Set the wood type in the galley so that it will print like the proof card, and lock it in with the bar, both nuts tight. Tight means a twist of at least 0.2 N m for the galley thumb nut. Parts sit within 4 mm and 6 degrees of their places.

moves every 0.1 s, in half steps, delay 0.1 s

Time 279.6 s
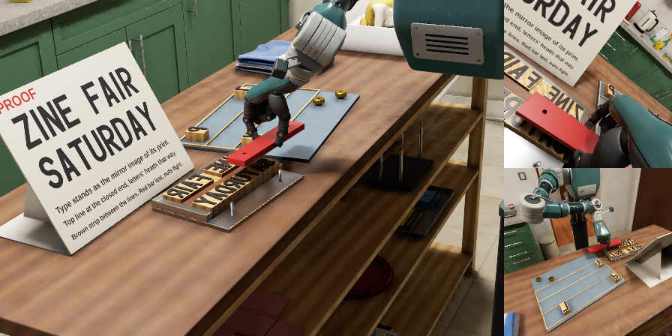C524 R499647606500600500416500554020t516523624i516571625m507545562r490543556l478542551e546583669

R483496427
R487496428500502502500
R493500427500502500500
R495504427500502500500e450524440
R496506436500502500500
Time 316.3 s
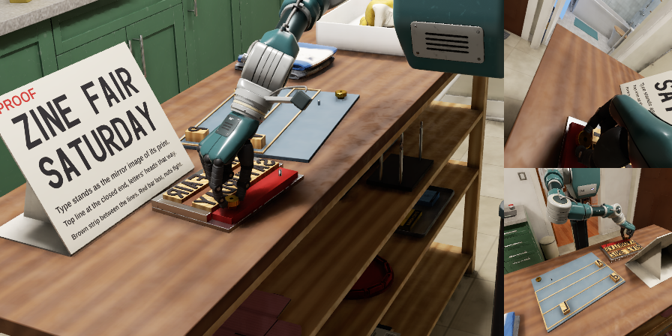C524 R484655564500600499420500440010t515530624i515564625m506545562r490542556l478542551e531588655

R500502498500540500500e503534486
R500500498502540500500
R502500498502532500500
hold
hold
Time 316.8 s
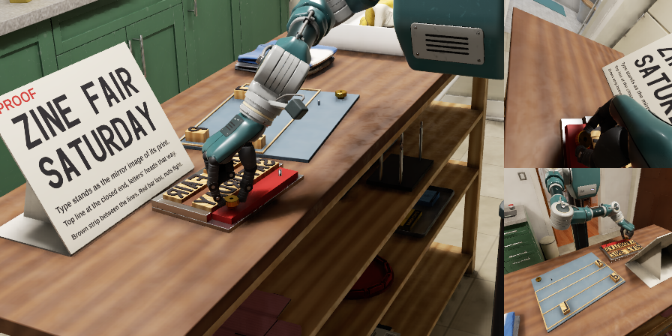C524 R484654564500600500407500464010t515530624i515564625m506545562r490542556l478542551e532595652

hold
R500498498
R500496498
R500494498
R500494498
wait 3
Rt501509498i501491498
R500494498t500501500i500500501
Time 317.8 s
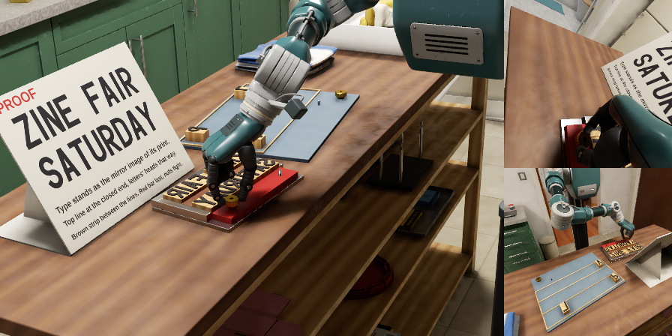C524 R484654564500600500407500464010t515529624i515564625m506545562r490542556l478542551e532594652

Rt500499500i500501500
Rt500499500i500501500
Rt500499499i500502499
Rt500498500
hold
Ri500501500m500499502r500499502l500499501
Rt500499500i500501500m500499506r500499504l500498504
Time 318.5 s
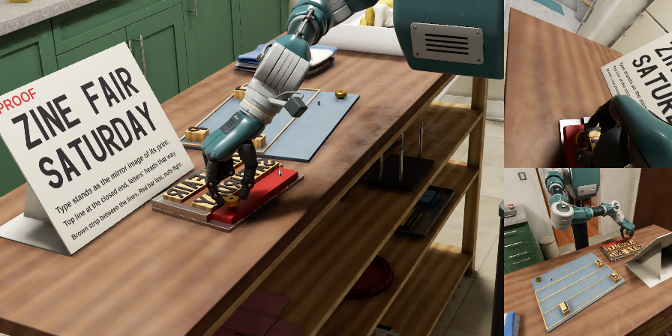C524 R484653564500600500407500464016t515525624i515567625m506545562r490542556l478542551e531594652

Ri500501500m500500507r500499507l501497504
R500496498t500499500i500502500m500500506l501499505
R501490496t500499500m500501504r500500504
R500484498t500498500i500502500m500500502l500500503
R501480496t500498500m500500502r500500502
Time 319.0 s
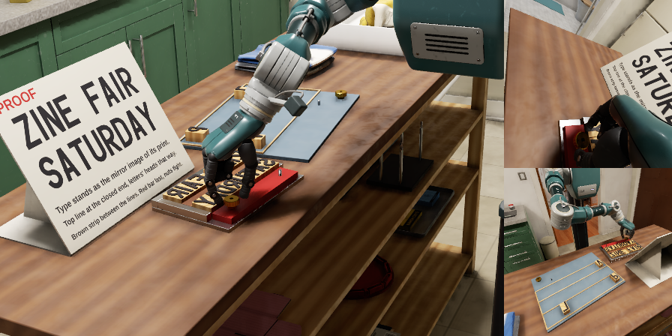C524 R484652564500600500407500464018t515524624i515570625m507544571r490541564l479540557e531593652

R500484498m500500502r500500502l500500502
Rm500500502
R502498498m500500502
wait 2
Ri500501500
Rt515505500i500508501m499499504r500499501
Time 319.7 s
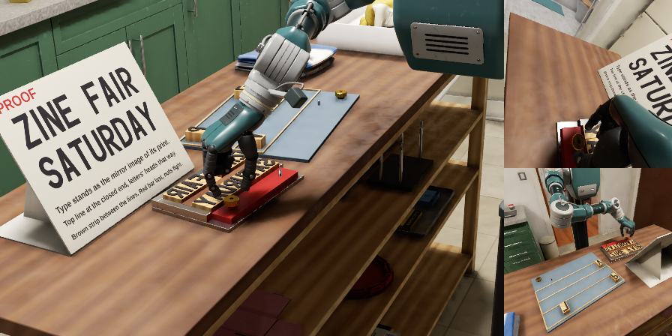C524 R484650564500600500407500464020t515523624i515572625m507544574r490541566l478539559e531592652

Rt541526492i502535496m498509530r500498515l501499506
Rt550546477i504554485m496551551r497523547l497508530
Rt534559461i509554476m498596530r494575547l486544544
Rt499559456i509532481m500593497r493603510l480577521
Rt488537472l485568497
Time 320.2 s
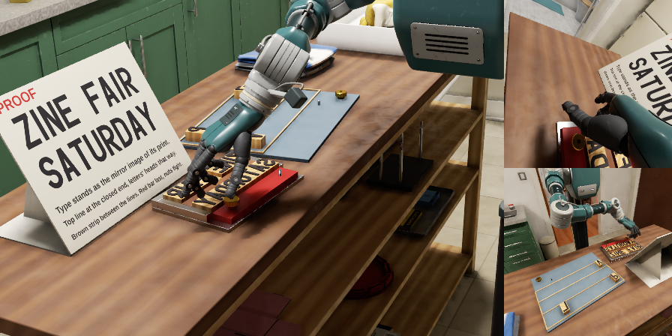C524 R484650564500600500407500464032t570587586i523636605m503632619r484610619l464582605e531592652

Rt491514489i503507493r499527486l495530489
Rt500497503i498494506m500500499r500502499l499508494
Rt497486510i492464523m499463518r501479514l500495503
Rt488473513i491430527m500414506r504429512l506462511
Rt476462507i495426514m502408469r507407476l515429492
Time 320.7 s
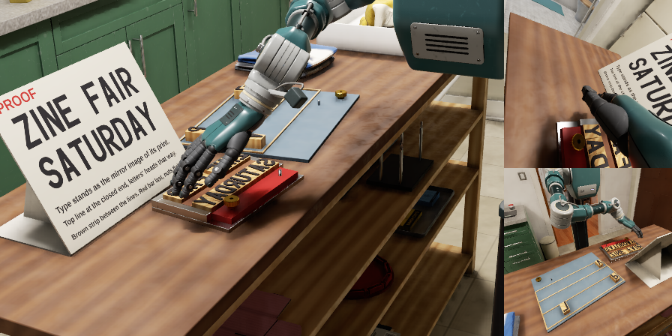C524 R484650564500600500407500464000t555588586i518603625m503603625r484609618l461602600e531592652

Rt469458495i500446500m503441453r506431450l516436465
Rt477470493i501473496r503475455l519471458
Rt486484494i500491498
Rt494498497m500499494r500500494l500500493
R501500496500500502500t498499499i500497499l500500498
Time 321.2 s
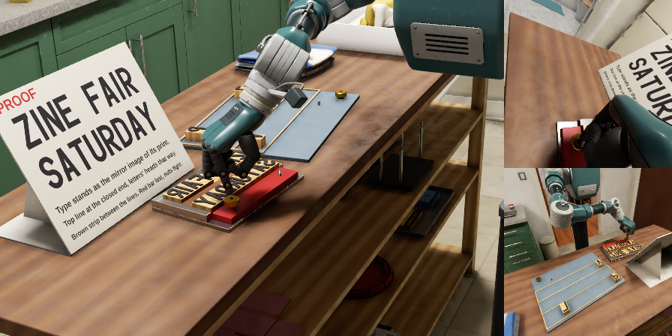C524 R484650564500600500407500464000t523546581i517550625m506544577r490540567l478539561e531592652

R505502497496500509500t498498499
R510504500492500519500
R514506503489500530500t499499500
R516506501488500536500
R516506499486500538500e565548520
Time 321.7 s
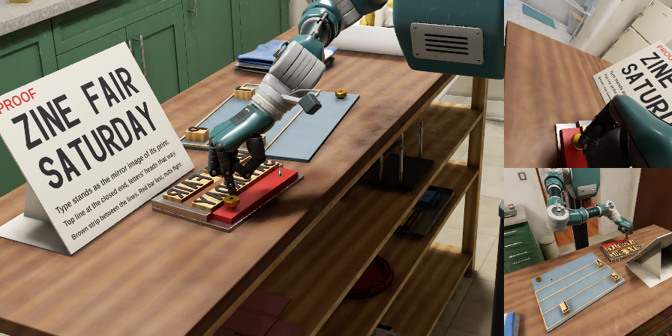C524 R485651564482598493409480465000t521545580i517548625m506543575r490540566l478539560e539600656

R515506499486500536500
R513508499490500528500
R509508498493500521500
R503502497495500511500
hold
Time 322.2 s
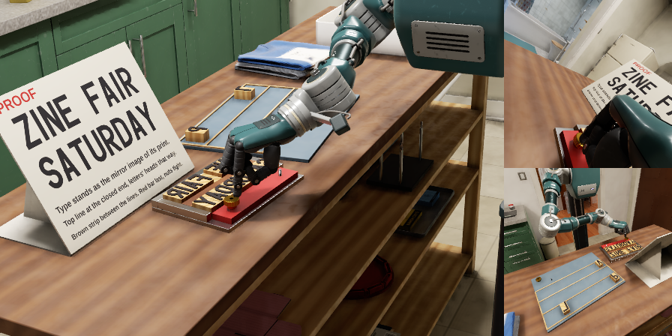C524 R487652564461591485415458467000t521545580i517548625m506543575r490540566l478539560e551608658

R500500498
hold
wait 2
R497502497
R495504497
R497506495
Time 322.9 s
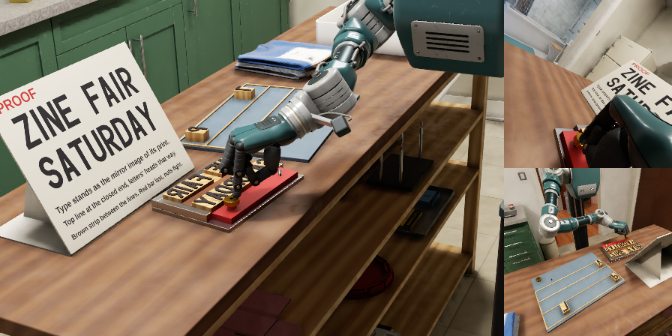C524 R486652564461591485415458467000t521545580i517548625m506543575r490540566l478539560e551609658

R499506496
R501506496
R501506494
R500506492
R496506489
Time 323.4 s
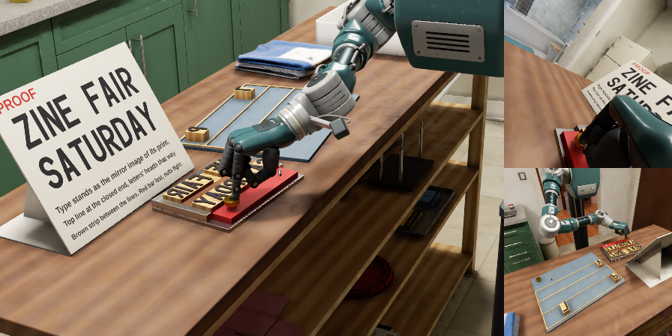C524 R486653564461591485415458468000t521545580i517547624m506543575r490540566l478539560e551609658

R492506488i500501500
R492506490
R491506494
R491506496i499504502
R488508499i499505502
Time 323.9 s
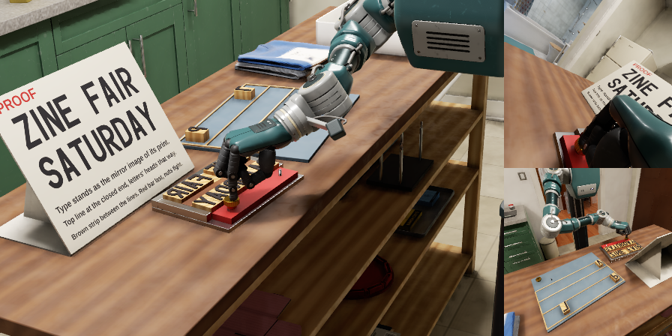C524 R484652563461591484415458467000t521545580i518545623m506543575r490540566l478539560e550609656

R489508502
R490508506e497494505
R494508509
R495508511
R497508512
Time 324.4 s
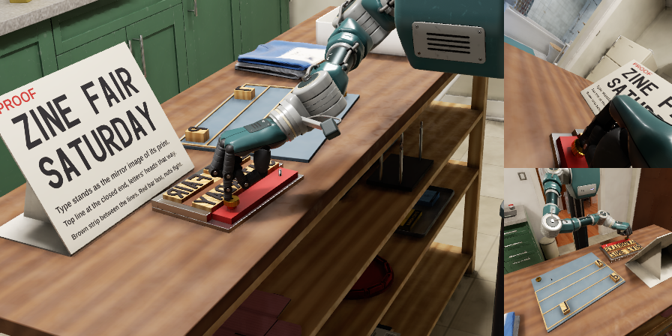C524 R483653564461591484415458467000t521545580i517547624m506543575r490540566l478539560e549608657

R500506510
R502506511i500503501
R506506510
R509504506i500502500
R512504503i500499499
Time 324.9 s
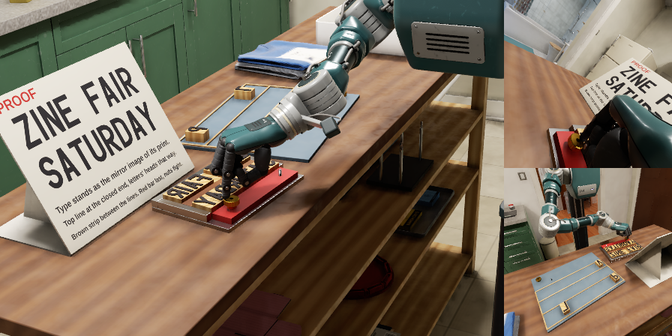C524 R483653566461591484415458468000t521545580i517552626m506543575r490540566l478539560e551608659

R513504499i500497499
R513504497i500494498
R516502493i501491497
R514502491i502488496
R513502486i502486495
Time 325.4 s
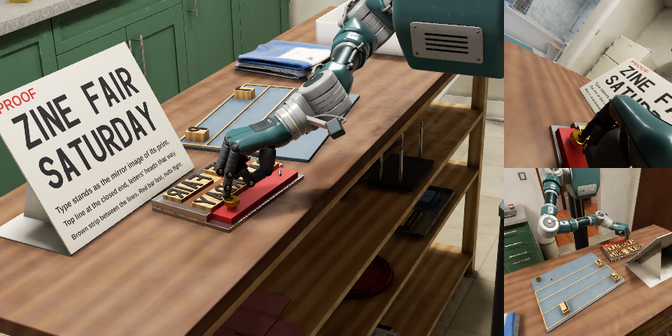C524 R485653566460591485415458468000t521545580i516558627m506543575r490540566l478539560e553609659

R512502484i503483495
R512502482i503482494
R510502484i503480493
R505502485i504479492e491498494
R503504488i504480492
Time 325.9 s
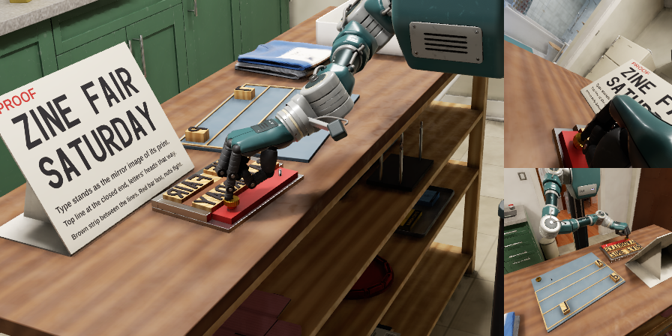C524 R486653564460590485416457468000t521545580i517549625m506543575r490540566l478539560e551610658

R496508491i503484493
R493510492
R491510496i502490495
R492510498
R492510500i502493496
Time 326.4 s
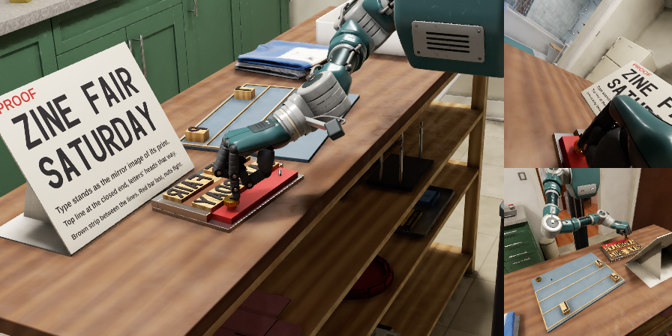C524 R484652563460590484416457468000t521544580i519537620m506543575r490540566l478539560e550609657

R493510505
R494510509
R497510514i500498499
R499510516i500499500
R501510516
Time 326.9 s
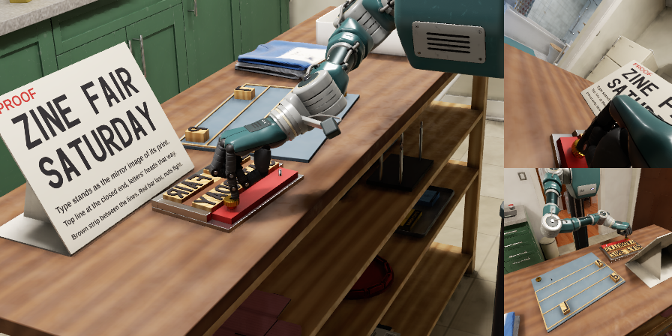C524 R483652564461591483415458467000t521544580i519536620m506543575r490540566l478539560e550608658

R501512515i500499500
R504510511i500500499
R507510508t500501500i499501500
R507510506i499500499e507500506
R509508504i499501500
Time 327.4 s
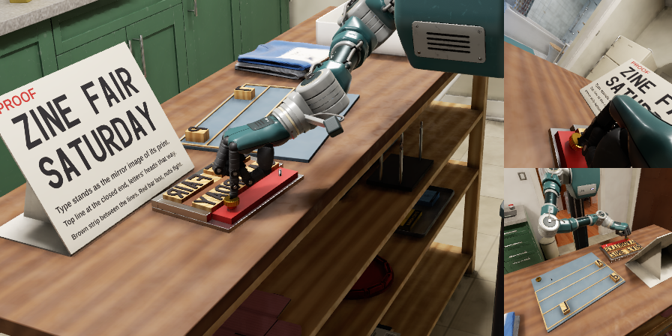C524 R484652566461590484416457467000t521544580i518543623m506543575r490540566l478539560e552608659

R512510503i499501500
R511510498
R510510494
R508508490i500497499
R505508487
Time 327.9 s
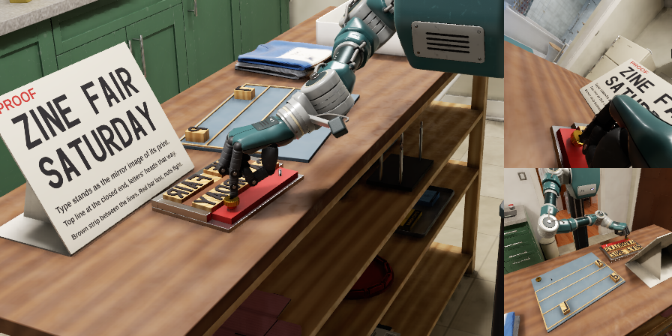C524 R486653566460590485415457468000t521544580i517549625m506543575r490540566l478539560e553609659

R503508484i500495498
Ri501493497
R504508491i501493497
hold
Ri501493497
Ri501492497
R504506493
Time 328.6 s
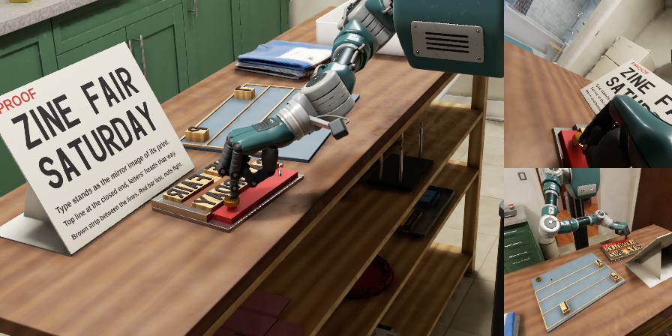C524 R486653565460590485415457468000t521544580i517547624m506543575r490540566l478539560e552609658

R503500495i502490496
R508496493i502488494
R513492488
R521492480i501488494e497502497
R524496475i499494497
R511506478i499507504
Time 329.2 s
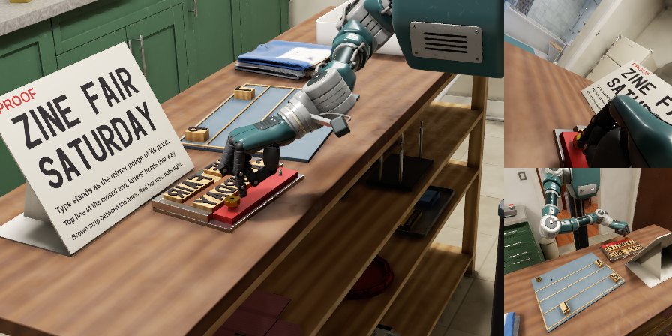C524 R488652563461591485415458467000t521544580i519536619m506543575r490540566l478539560e551610657

R500516482i499509505
R492518490
R491512494i498503501
R489506495
R487504495i499502501
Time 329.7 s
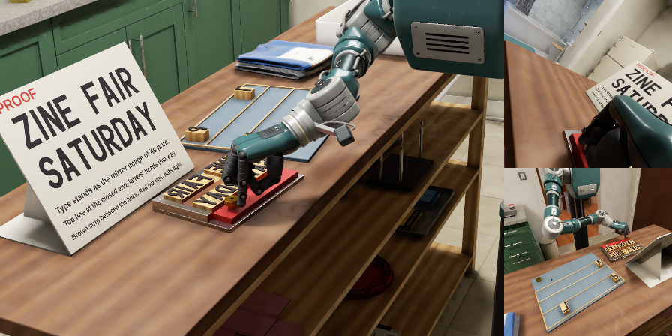C524 R487654560461591485415458467000t521544580i518546624m506543575r490540566l478539560e551612655

R484504497
R484504499e490492498
R485502501i499502501
R485500503
R485498505i499503501
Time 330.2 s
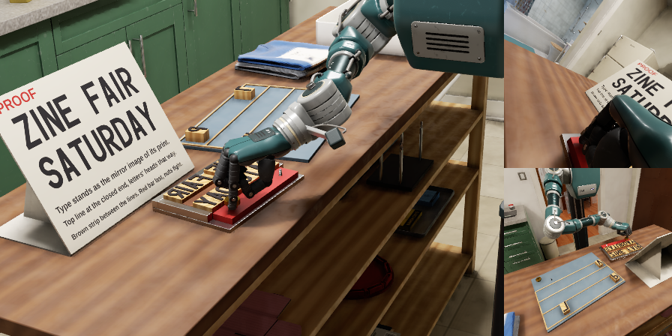C524 R484655560461591484415458467000t521544580i518546624m506543575r490540566l478539560e549611654

R484496509
R487496512
R494496511
R496496509i500499500
R498496510
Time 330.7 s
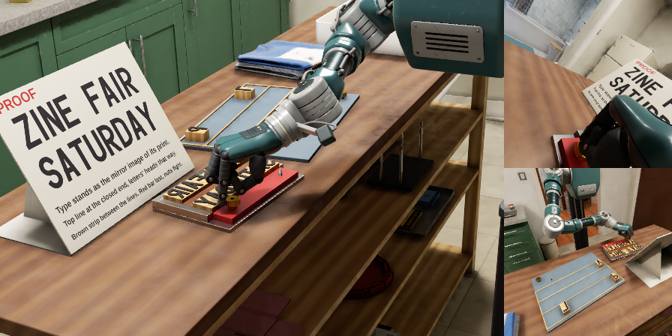C524 R481654563461591485415458468000t521544580i517549625m506543575r490540566l478539560e548609656

R499498512
R503498515i500499500
R505500513e507490514
R505500513i500498499
R506500510
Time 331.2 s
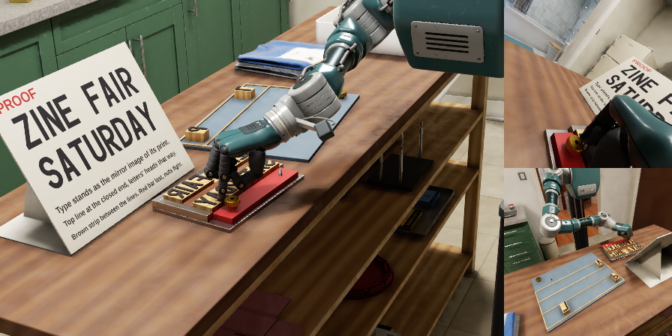C524 R481654567461591485415458468000t521544580i517549625m506543575r490540566l478539560e550607659

R510500508
R515502505
R516502503
R516500499
R515500499i500502501
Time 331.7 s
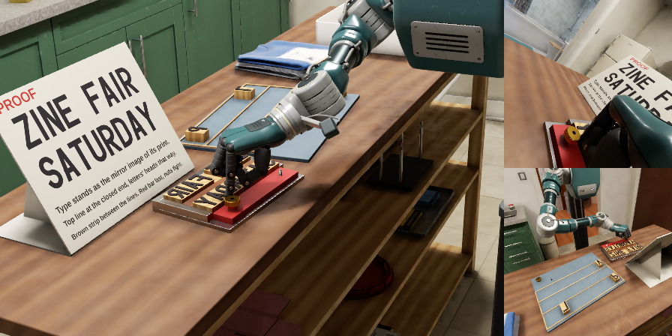C524 R483654569461591485415458468000t521544580i518546624m506543575r490540566l478539560e553607661

R517502498
R517502496
R516504493i499502501
R515504489
R513504486
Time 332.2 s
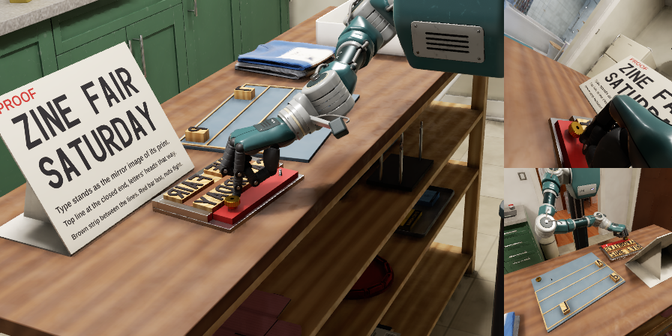C524 R487655569461591485415458468000t521544580i517548624m506543575r490540566l478539560e556609661

R512502482e497506493
R511500480
R507500479
R502500480
R498502479i500501500
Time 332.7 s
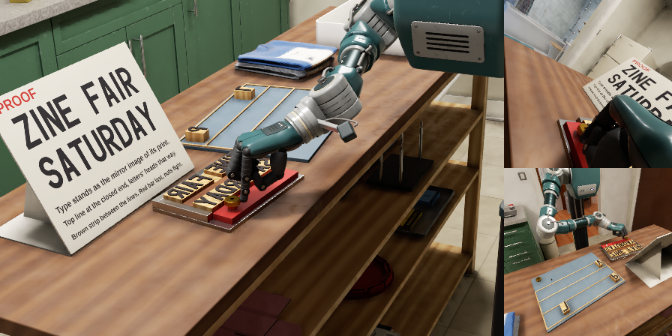C524 R489655565461591485415458467000t521544580i517547624m506543575r490540566l478539560e555611659

R496500481
R494500482
R491500486i500502501
R488500487i500502501
R486500489e483496492
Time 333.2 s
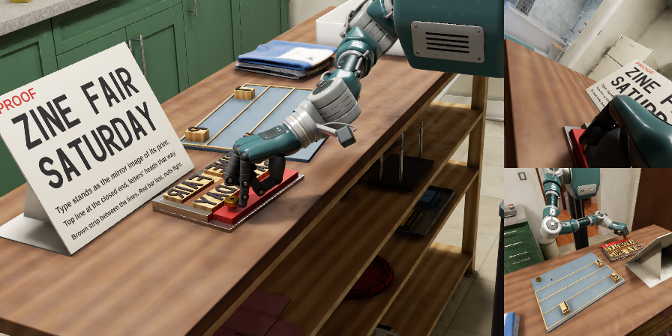C524 R488655561461591485415458467000t521544580i518546624m506543575r490540566l478539560e552612655

R486498491
R487498493i499502501
hold
Ri499502501
hold
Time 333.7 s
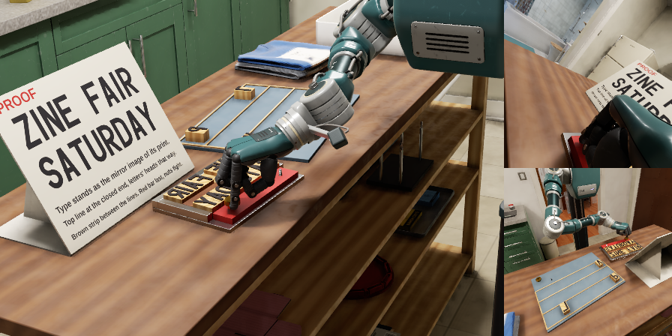C524 R485655560461591485415458467000t521544580i517547624m506543575r490540566l478539560e549612654

hold
R496500499
R490498500i499500500
R485498501
R483498502
R485498505i499503501
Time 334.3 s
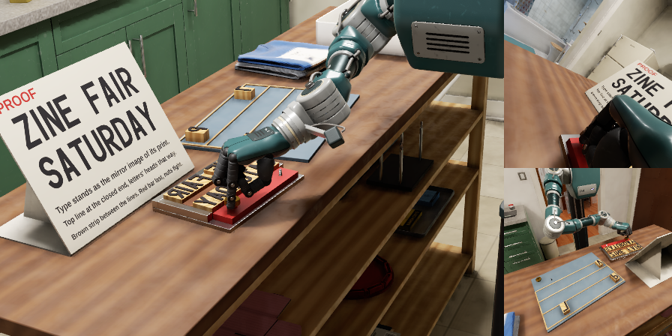C524 R483655560461591484415458467000t521544580i517548625m506543575r490540566l478539560e549611654

R488496508
R492496508
R494496511i500499500
R495498511
R497498514
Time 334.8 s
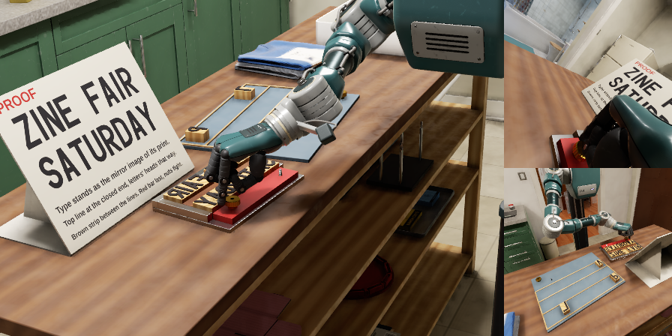C524 R480654563461591485415458468000t521544580i517549625m506543575r490540566l478539560e549609656

R499500512i500499500
R502500511i500498499e506490511
R506500511
R508498512i500499500
R512498511
